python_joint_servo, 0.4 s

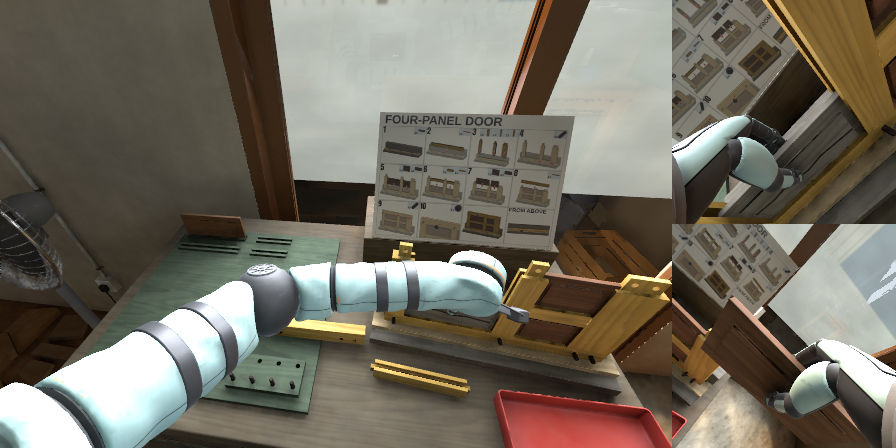R joints 28 107 -10 100 120 -76 38, 453 -479 1209, -1 -1 -100, 100 0 -1, 9, tips 13 26 104, 20 47 106, 5 48 105. L joints 72 6 -65 74 59 -101 109, 519 -116 954, 0 0 -100, -100 0 0, 12, tips 12 -25 105, 20 -50 106, 5 -49 106. Torso joints 317. Base. Head 14 36. Camera 117 8 1459, 75 21 -63, 25 -97 -2
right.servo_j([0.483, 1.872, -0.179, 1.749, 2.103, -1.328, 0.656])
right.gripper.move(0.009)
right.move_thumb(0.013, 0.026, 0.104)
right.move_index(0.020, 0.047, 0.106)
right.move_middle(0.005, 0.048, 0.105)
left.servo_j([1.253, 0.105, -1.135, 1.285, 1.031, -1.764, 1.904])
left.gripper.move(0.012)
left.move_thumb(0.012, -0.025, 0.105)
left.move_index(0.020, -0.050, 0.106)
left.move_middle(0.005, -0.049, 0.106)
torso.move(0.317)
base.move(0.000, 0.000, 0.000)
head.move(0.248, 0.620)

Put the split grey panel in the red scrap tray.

right.gripper.move(0.000)
right.move_thumb(0.016, 0.040, 0.100)
right.move_index(0.018, 0.038, 0.103)
right.move_middle(0.005, 0.044, 0.103)
left.servo_j([1.265, 0.108, -1.136, 1.291, 1.047, -1.772, 1.911])
left.gripper.move(0.000)
left.move_thumb(0.014, -0.042, 0.100)
left.move_index(0.019, -0.045, 0.104)
left.move_middle(0.005, -0.045, 0.103)
